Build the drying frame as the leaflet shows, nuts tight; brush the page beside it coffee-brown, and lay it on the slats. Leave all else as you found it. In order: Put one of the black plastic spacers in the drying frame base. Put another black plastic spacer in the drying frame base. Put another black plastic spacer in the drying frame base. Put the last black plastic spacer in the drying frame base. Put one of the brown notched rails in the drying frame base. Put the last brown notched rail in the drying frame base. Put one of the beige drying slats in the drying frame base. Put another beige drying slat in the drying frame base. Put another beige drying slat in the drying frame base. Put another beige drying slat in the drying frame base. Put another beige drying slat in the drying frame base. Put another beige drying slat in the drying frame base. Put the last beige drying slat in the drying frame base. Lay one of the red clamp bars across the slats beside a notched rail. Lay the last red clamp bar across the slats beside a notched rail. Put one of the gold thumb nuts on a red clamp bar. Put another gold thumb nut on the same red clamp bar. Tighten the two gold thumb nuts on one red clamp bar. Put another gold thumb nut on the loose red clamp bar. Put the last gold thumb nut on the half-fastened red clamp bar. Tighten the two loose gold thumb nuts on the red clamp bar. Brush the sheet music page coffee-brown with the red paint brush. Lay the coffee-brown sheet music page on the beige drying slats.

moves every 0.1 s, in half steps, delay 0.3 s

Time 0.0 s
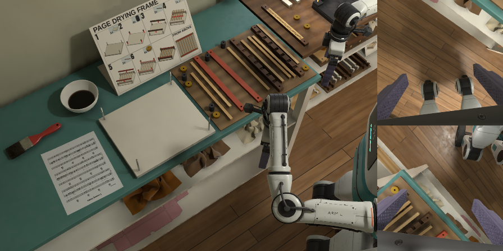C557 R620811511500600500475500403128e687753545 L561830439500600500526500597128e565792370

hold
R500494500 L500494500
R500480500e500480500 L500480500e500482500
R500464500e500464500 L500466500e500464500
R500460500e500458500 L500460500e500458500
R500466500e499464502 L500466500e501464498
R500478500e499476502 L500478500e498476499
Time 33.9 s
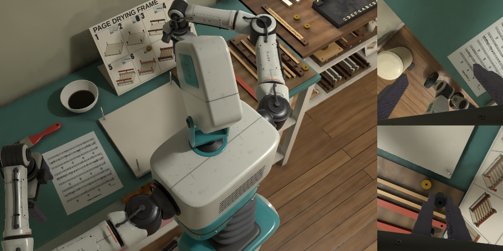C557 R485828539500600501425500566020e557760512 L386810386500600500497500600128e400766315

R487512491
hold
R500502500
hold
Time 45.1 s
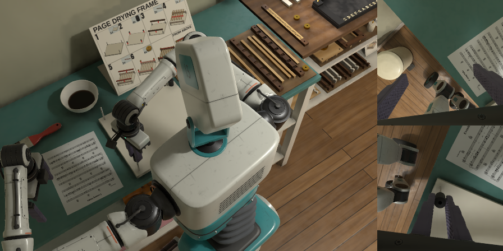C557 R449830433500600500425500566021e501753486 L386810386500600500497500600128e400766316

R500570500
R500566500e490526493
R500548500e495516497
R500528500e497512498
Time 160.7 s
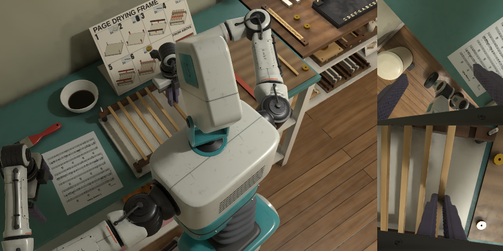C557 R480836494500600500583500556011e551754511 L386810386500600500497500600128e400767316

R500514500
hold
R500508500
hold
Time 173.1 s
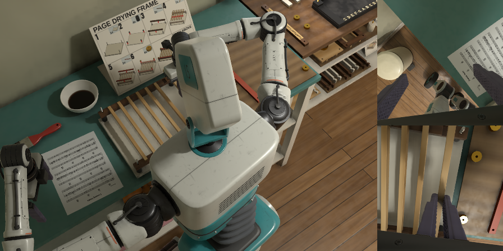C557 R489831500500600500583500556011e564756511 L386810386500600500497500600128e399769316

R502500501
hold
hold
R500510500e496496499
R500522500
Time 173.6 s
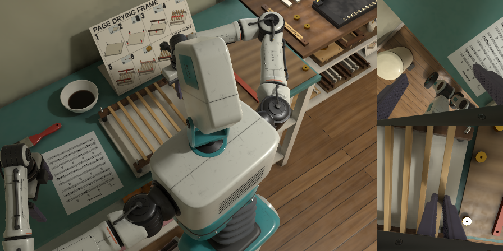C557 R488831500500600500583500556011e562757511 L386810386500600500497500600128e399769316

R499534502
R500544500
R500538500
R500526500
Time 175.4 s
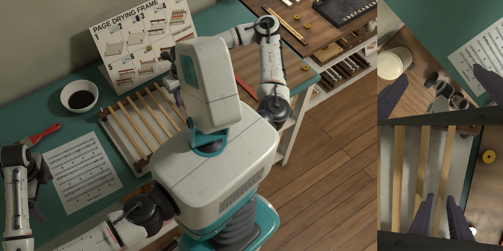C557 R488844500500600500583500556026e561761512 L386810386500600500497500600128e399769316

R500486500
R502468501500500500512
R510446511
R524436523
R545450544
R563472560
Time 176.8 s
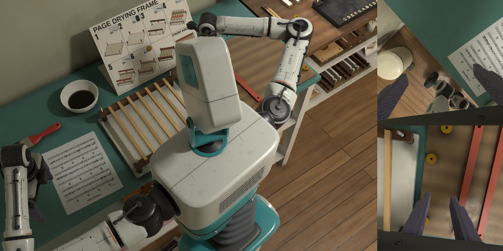C557 R513829524500600500583500556038e586760506 L386810386500600500497500600128e399769316

R515500514
hold
hold
hold
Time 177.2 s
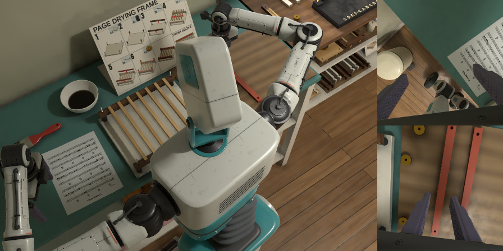C557 R524829535500600500583500556038e592761504 L386810386500600500497500600128e399769316

hold
R500510500
R500522500
R500544500
R500564500
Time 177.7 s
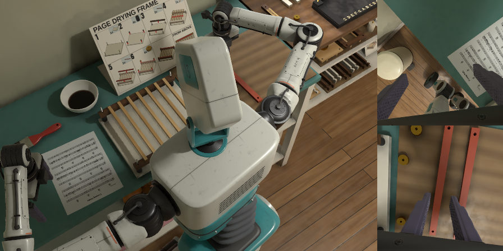C557 R525829536500600500583500556038e593762504 L386810386500600500497500600128e399769316

R500578500
R500582500e492514505
R500574500e492510505
R498558499
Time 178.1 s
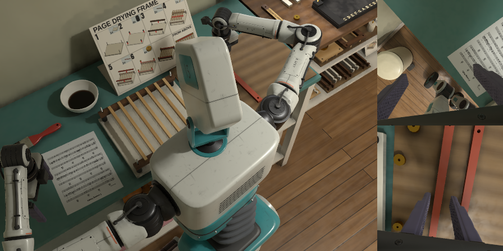C557 R525838536501600500583500556038e592764504 L386810386500600500497500600128e399769316

R500542500
R500528500
R500514500
hold
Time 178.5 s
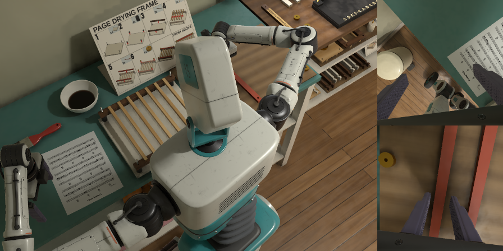C557 R525854535501600500583500556038e590767505 L386810386500600500497500600128e399769316

hold
R500498500500500500474
hold
hold
hold
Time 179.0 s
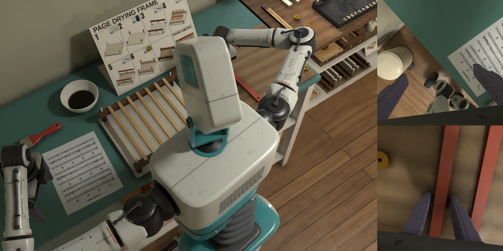C557 R525858535500600500583500556038e590768505 L386810386500600500497500600128e399769316

hold
hold
hold
hold
R499484502
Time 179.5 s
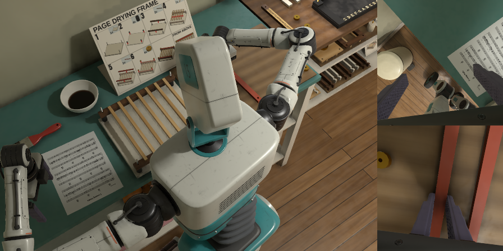C557 R525857535500600500583500556021e590768505 L386810386500600500497500600128e399769316

R499464502
R500440500500494500500
R499422497500484500500
R495420497500474500500
R488428497498468499500
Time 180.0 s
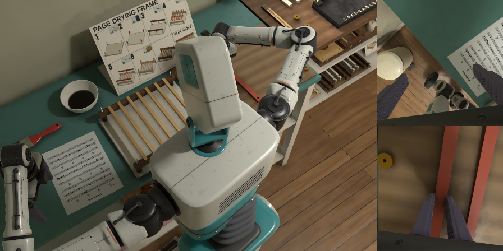C557 R525852536500600500583500556021e590767505 L386810386500600500497500600128e399769316

R477440495498466499500
R466452490500464500500e475476510
R452466486500464500500
R442478483500464500500
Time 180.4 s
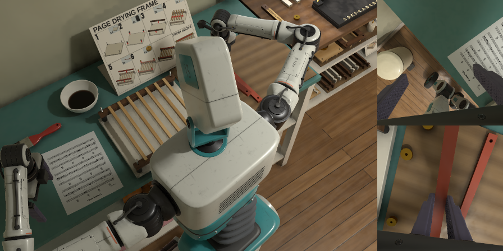C557 R523836535500600500569500572021e592764504 L386810386500600500497500600128e399769316

R432490480500466500500
R424496477500466500500
R420498476500464500500
R418500475500464500500
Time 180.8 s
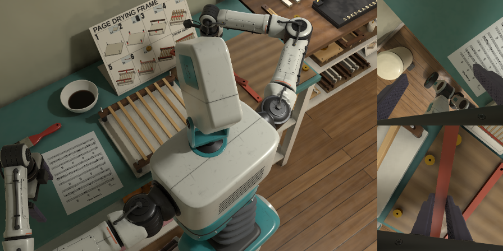C557 R512829532500600500547500588021e584759507 L386810386500600500497500600128e399769316

R420500476501464503500
R420500476501464503500
R420500476500464500500
R420500476500464500500
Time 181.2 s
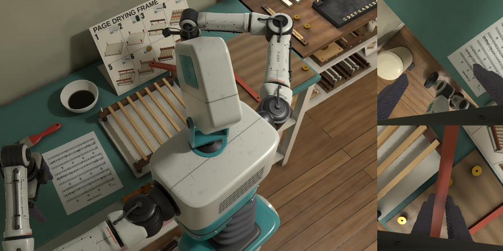C557 R495829526501600500522500598021e569758511 L386810386500600500497500600128e399769316

R420500476501464503500e426496497
R420498476501466503500e426494492
R420500476502466501500e422496487
R420500476502464501500
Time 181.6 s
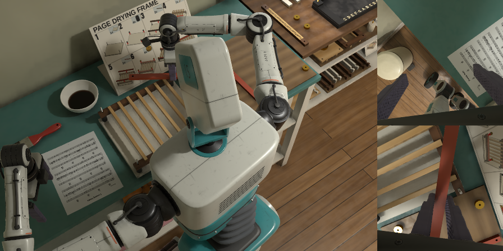C557 R477829521501600500494500600021e553758512 L386810386500600500497500600128e399769316

R424500477500464500500
R428500479500464500500
R438504481502466501500
R446506484501470503500
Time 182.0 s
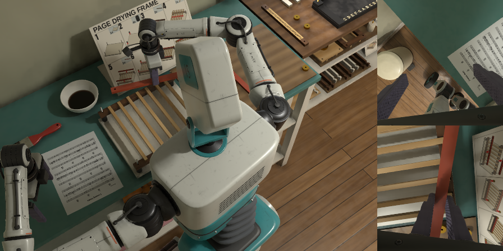C557 R460829515500600500468500595021e536757509 L386810386500600500497500600128e399769316

R457510489501480503500
R469514492502490501500
R486512496
R496504499500500500500
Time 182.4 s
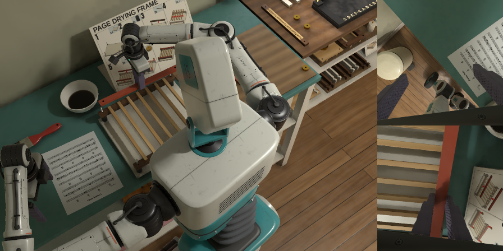C557 R447830511500600500446500584021e522759504 L386810386500600500497500600128e399769316

hold
hold
R501504498
R503510499
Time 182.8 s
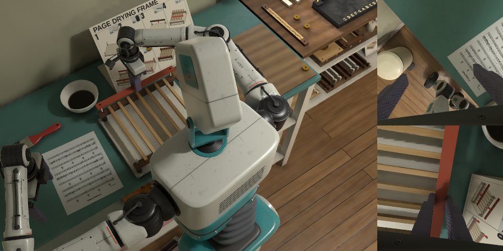C557 R444832510500600501444499583021e518760502 L386810386500600500498500600128e399769316

R502516501
R500520500
R500524500
R500538500
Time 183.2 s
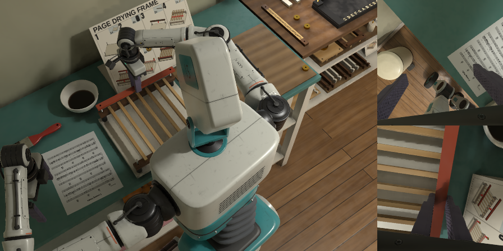C557 R444833510500600501444500583021e519761502 L386810386500600500497500600128e399769316

R500546500
R501540498497498498500
R500518500
hold
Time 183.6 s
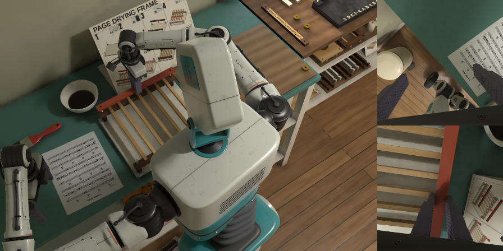C557 R444837510500600501444499583022e519762502 L386810385500600500497500600128e399769316

hold
R502508501
R502500501
hold
R502500504
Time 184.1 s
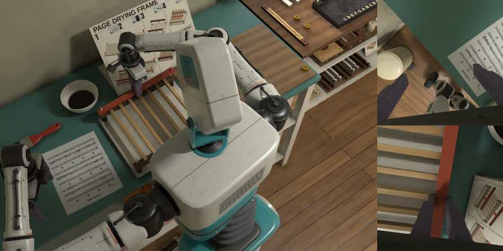C557 R444839510500600501444500583021e518764502 L386810385500600500497500600128e399769316

hold
R503502502
R503504502
R503506502
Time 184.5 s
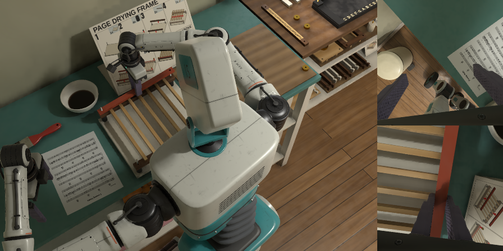C557 R444839510500600500444500583021e518764502 L386810386500600500497500600128e399769316

R503506502
hold
hold
hold
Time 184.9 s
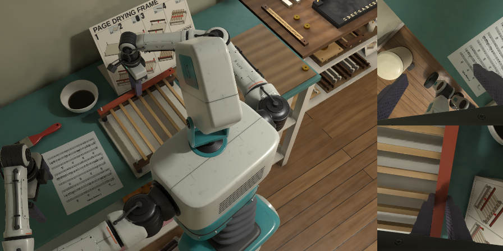C557 R444839510499600500444500583021e519764502 L386810386500600500497500600128e399769316

R502506501
R502510501
hold
hold
hold
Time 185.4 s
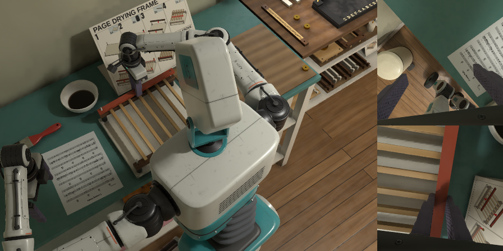C557 R444840511499600500444500583021e519764502 L386810386500600500497500600128e399769316

R502502501501498498514
R502502501501498498507
hold
R503500499501500498500
hold
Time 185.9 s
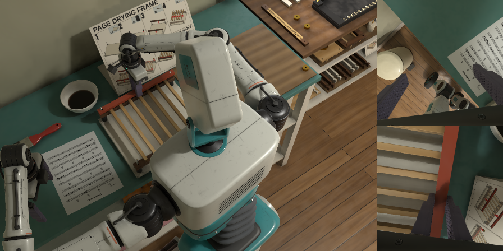C557 R444841511499600500444500583021e519765502 L386810386500600500497500600128e399769316

hold
hold
R497496501
R498496499500500500484
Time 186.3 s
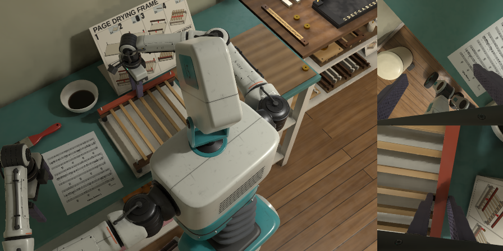C557 R444841511500600500444500583028e519765502 L386810386500600500497500600128e399769316

hold
hold
hold
R500500500
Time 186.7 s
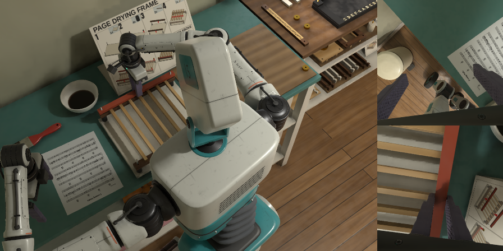C557 R444840511500600500444500583021e518765502 L386810386500600500497500600128e399769316

hold
R500502500
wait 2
R497502501
hold
R498502499
R501502496
R505502496
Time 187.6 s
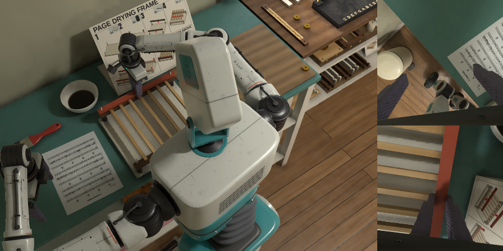C557 R444840511500600500444500583021e518765502 L386810386500600500497500600128e399769316

R507502500
R505502503
R503502507
R501502503
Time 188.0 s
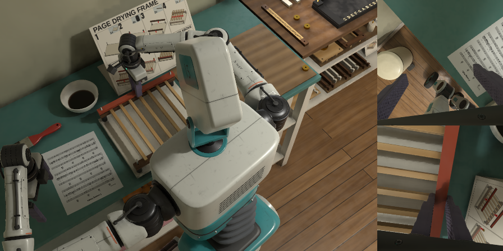C557 R444840510500600501444499583021e518764502 L386810386500600500497500600128e399769316

R500502500500500500515
hold
hold
hold
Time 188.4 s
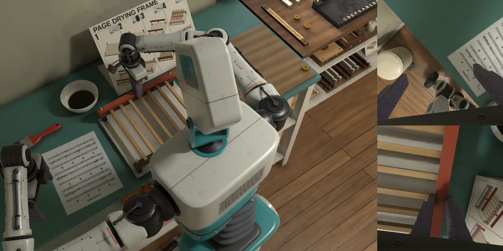C557 R444840511500600500444500583021e518765502 L386810385500600500497500600128e399769316

hold
hold
hold
hold
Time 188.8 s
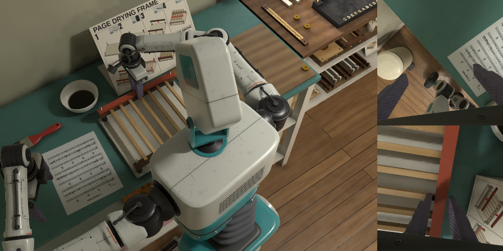C557 R444841511500600500444500583036e518765502 L386810386500600500497500600128e399769316

R500482500
R504466501500502500505
R517456506500514500500
R533454512500526500500
R550466518500534500500
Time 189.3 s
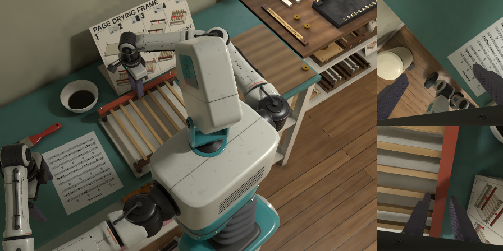C557 R444838511500600500444500583036e518764502 L386810386500600500497500600128e399769316

R565480521500536500505
R576492526500536500497
R581498529498536499500
R584500529498536499500e577492517
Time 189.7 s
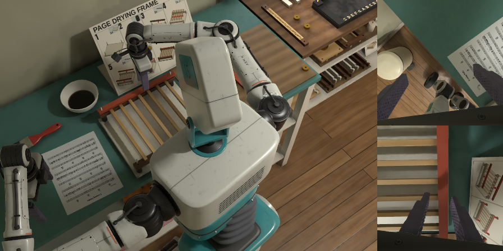C557 R453830514500600500462499592041e526759505 L386810386500600500497500600128e399769316

R584500529498536499507e578492513
R584498529498536499500e578496508
R584500529499536497500e574498503
R582500527501536498500
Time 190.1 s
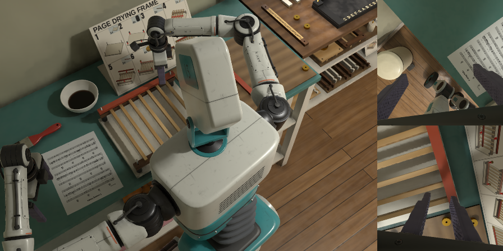C557 R470829520499600500488500599038e543757510 L386810386500600500497500600128e399769316

R582500527500536500500
R584500529498536499500
R583498530498534499500
R584498529501534498500
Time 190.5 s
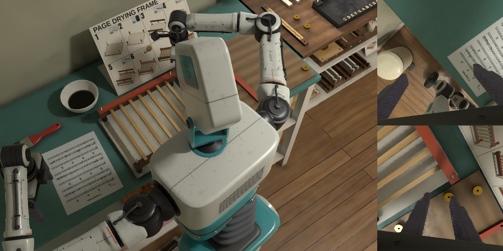C557 R488829527500600501516499599038e560757511 L386810386500600500497500600128e399769316

R584500529501536498500
R582500527498536499500
R584500529498536499500
R584498529500536500500
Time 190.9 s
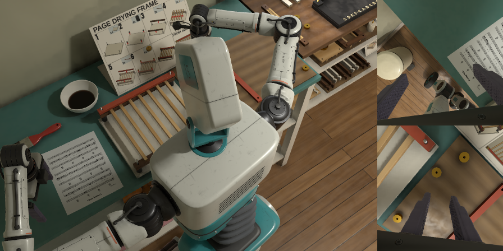C557 R507829533500600501541500591038e576759509 L386810386500600500497500600128e399769316

R581498529501536498500
R580500528501536498500
R576500526500532500500e542502475
R561500520500524500500e532500480
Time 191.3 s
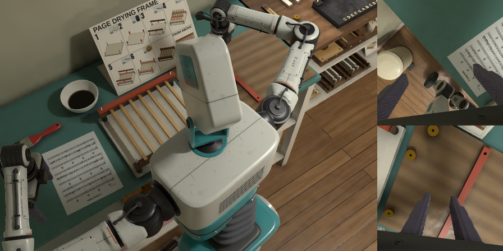C557 R525829540499600500565500576038e590761505 L386810386500600500497500600128e399769316

R541500515501514498500
R519500508499506497500
hold
R500500500
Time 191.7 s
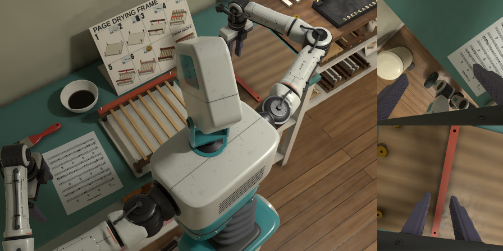C557 R539829545499600500579500561038e599763500 L386810386500600500497500600128e399769316

hold
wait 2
R500510500
R500522500
R500544500
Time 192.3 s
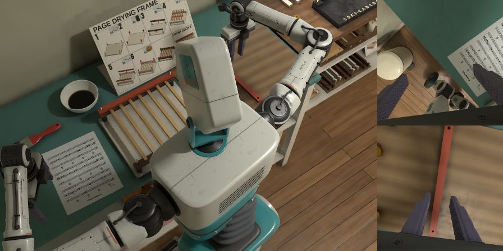C557 R541829545500600500580500560038e600763499 L386810386500600500497500600128e399769316

R500564500
R500578500
R500582500502500501500
R500574500
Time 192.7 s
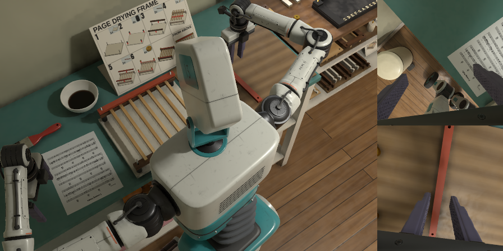C557 R541834545500600500580500560038e600764499 L386810386500600500497500600128e399769316

R500560500
R500542500
R500526500
R500512500
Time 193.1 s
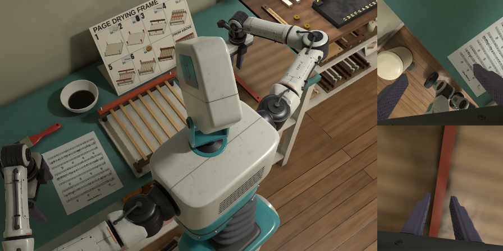C557 R541851545500600500580500560038e599767500 L386810386500600500497500600128e399769316

hold
hold
R500500500
R500500500500500500474
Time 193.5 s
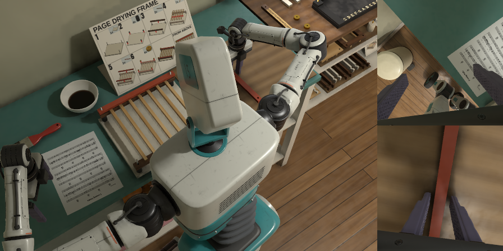C557 R541857545500600500580500560038e598768501 L386810386500600500497500600128e399769316

hold
hold
hold
hold
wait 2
